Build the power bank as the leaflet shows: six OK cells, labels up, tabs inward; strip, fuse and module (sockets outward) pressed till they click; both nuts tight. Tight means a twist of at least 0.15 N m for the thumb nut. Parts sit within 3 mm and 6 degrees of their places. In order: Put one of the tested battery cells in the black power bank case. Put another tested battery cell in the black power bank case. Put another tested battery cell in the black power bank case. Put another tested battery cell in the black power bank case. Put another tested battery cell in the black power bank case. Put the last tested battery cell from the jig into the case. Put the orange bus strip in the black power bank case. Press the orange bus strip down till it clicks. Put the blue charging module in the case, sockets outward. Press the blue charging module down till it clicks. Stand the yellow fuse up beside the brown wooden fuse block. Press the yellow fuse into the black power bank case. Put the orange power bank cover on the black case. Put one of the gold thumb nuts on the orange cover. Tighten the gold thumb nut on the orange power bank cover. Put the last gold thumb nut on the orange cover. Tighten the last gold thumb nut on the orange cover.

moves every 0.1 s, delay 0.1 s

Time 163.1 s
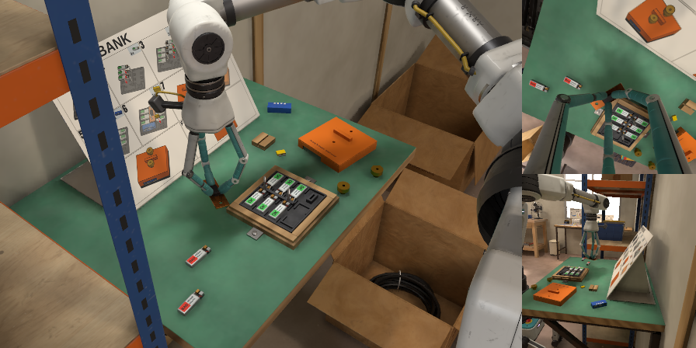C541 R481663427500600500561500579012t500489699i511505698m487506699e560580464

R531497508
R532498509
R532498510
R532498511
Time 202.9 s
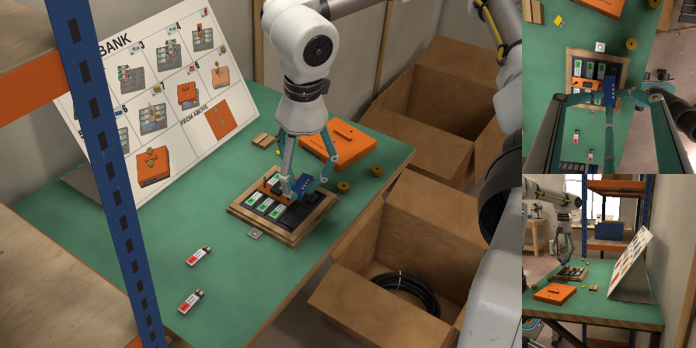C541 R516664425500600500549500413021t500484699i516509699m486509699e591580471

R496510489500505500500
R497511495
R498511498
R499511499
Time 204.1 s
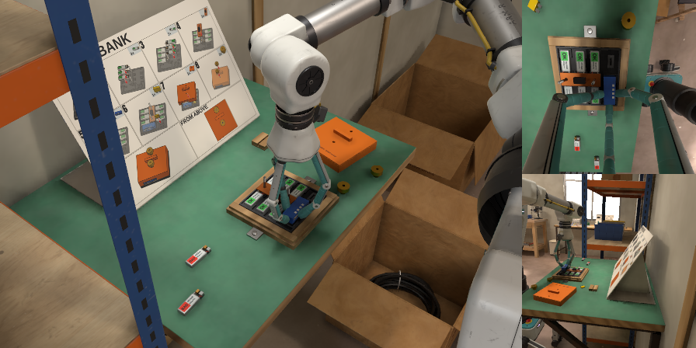C541 R514674421500600499541499409021t500484699i516509699m486509699e584582471

hold
R500499499501500501500
R500499498
R501499498502501502500
R501499498502501502500
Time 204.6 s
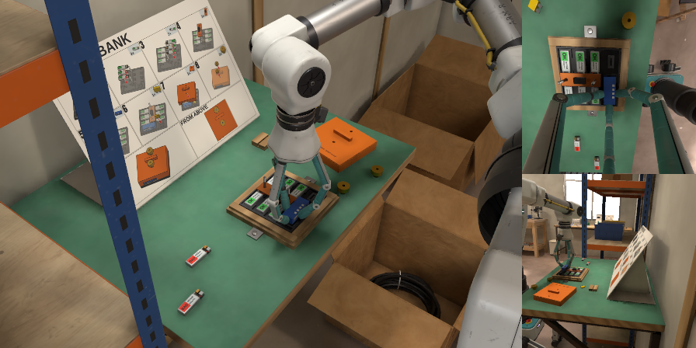C541 R514674421500600500541500409021t500484699i516510699m486509699e584582471

R501500498503501503500i486489494
R501501498503501503500
R501501498
R501501498
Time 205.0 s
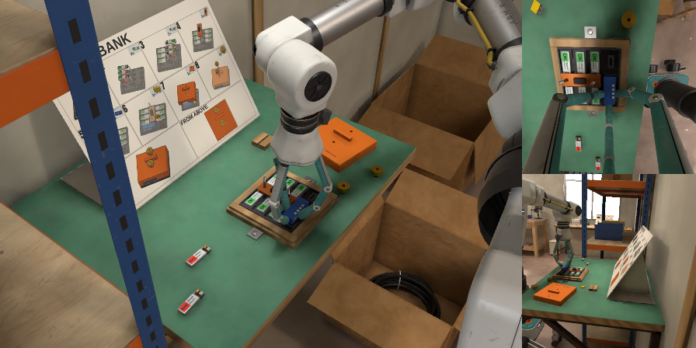C541 R514674421497600503540504409021t500484699i516509699m486509699e585582471

R501501498501500501500
R501502498e503499500
hold
R500501498
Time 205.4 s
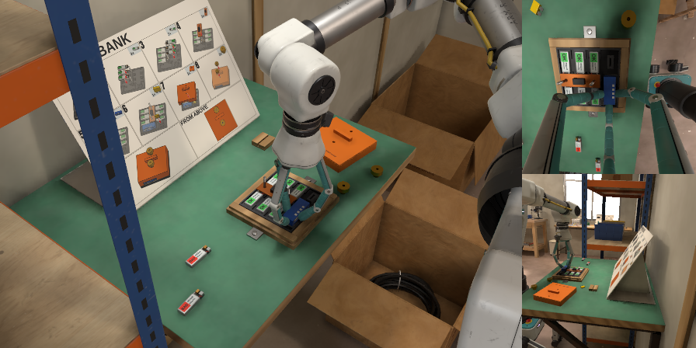C541 R514675421496600504540505408021t500484699i516509699m486509699e585582471

R500501498
Rt501510497i488490495m510494496
hold
hold
R501501499
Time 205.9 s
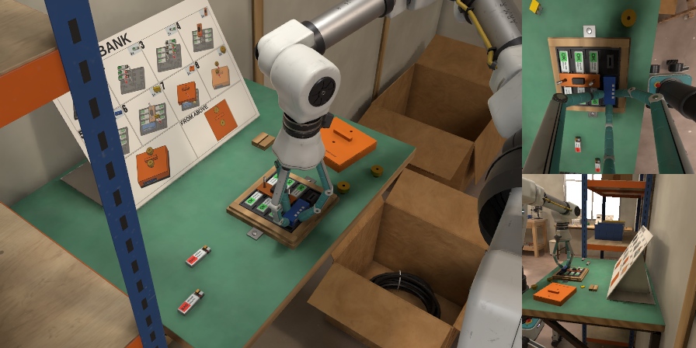C541 R514675420496600504540505409021t500484699i516509699m486508699e584581471

hold
hold
Rt500505498i494495498m505497498
R500500499t500501500i500500501m501500500
Rt500499500i501501500m499501500
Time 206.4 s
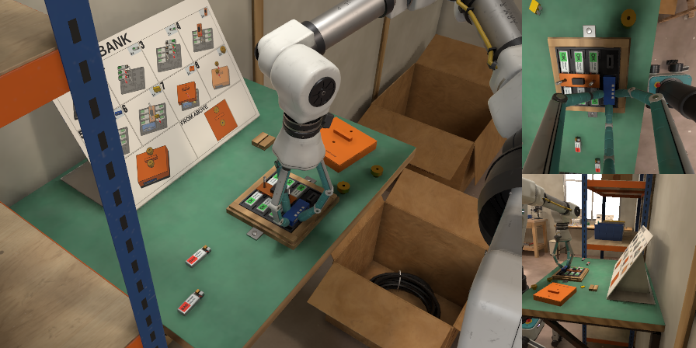C541 R514675421496600504540505409022t500483699i516509698m485508699e584581471

Rt500499500i502501500m499501500
Rt500498500i503501500m498501500
Rt500498500i503501501m498502500
R501499499t500494500i506503501m496503500
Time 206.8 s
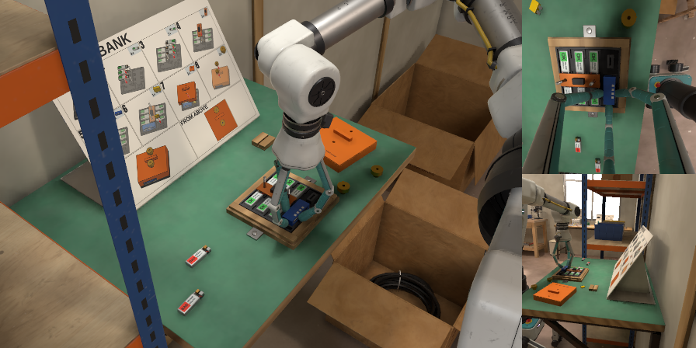C541 R514675421496600504540505408025t500481699i517510698m484509699e584581471

R501498499t500493500i507504502
R501497499t500493500i508505502
R500497499t500493501i506504502
R499497499i499500500m499500500
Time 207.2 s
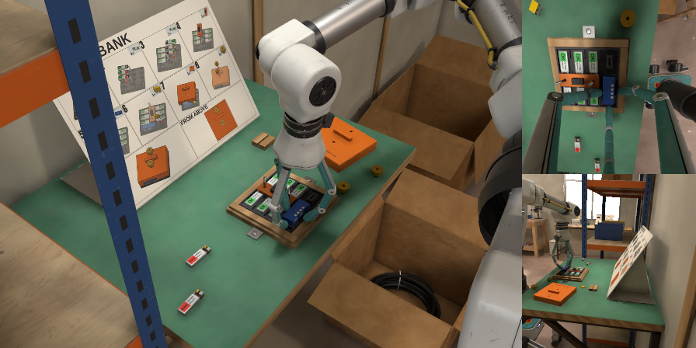C541 R514675420496600504540505409036t500478698i523513700m480512699e585581471

Rt500495501i496498499
hold
Rt500500501
Rt500503500
Rt500504500
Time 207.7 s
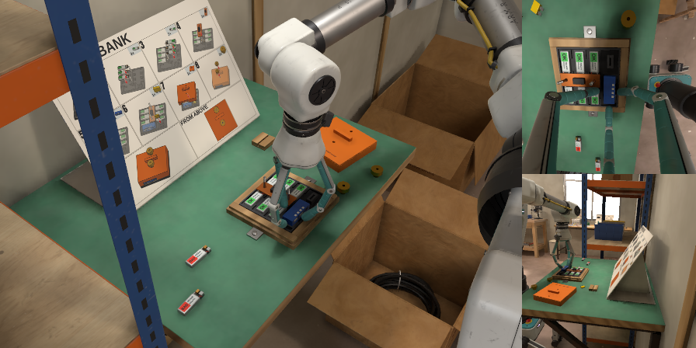C541 R514675421495600504540505408039t500472700i521513699m479512699e585581471

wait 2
R501498498
R501497498
R501495499
R501493499
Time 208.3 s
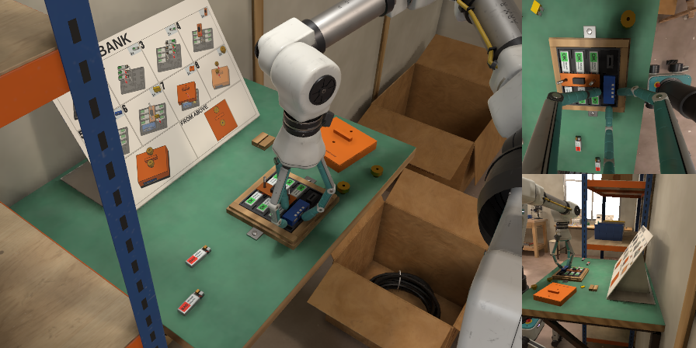C541 R514674420496600504540505409036t500476700i521513699m479512699e585581471

R500492500
R500492499
R500493499
R500494498
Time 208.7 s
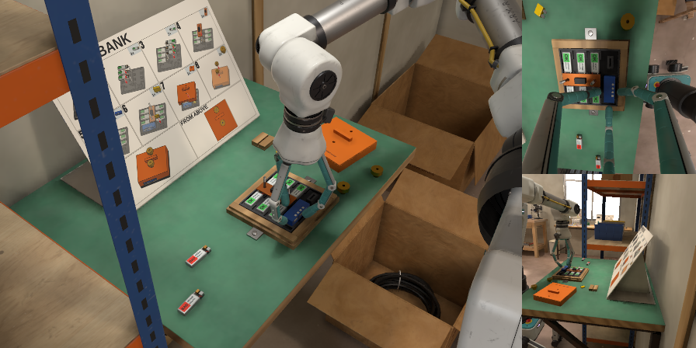C541 R514672421495600504540505409036t500476700i521513699m479512699e586580471

hold
hold
hold
hold
